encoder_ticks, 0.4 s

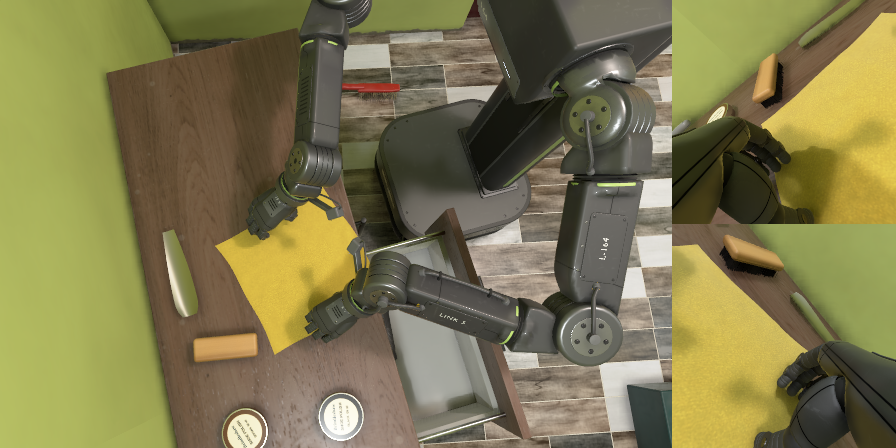R joints 79 -10 -95 61 -132 63 -114, 574 173 820, 0 0 -100, 96 27 0, 45, tips 13 11 104, 18 68 105, 3 68 105, -10 69 102, -23 70 92. L joints 33 66 -40 110 40 -70 55, 522 358 820, 0 0 -100, -96 -27 0, 45, tips 13 -11 104, 18 -68 105, 3 -68 105, -10 -69 102, -23 -70 92. Torso joints 639. Camera 528 391 1719, -7 -21 -98, -96 27 1
2948,1939,971,2739,549,2769,748,45,13,11,104,18,68,105,3,68,105,-10,69,102,-23,70,92,2428,2802,1590,3304,2506,1257,2672,45,13,-11,104,18,-68,105,3,-68,105,-10,-69,102,-23,-70,92,639

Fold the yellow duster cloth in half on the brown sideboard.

2950,1942,971,2744,549,2771,750,45,12,10,104,18,68,105,3,68,106,-10,68,102,-23,71,91,2429,2802,1591,3308,2505,1254,2674,45,12,-11,104,18,-68,105,3,-68,106,-10,-69,102,-23,-71,91,639
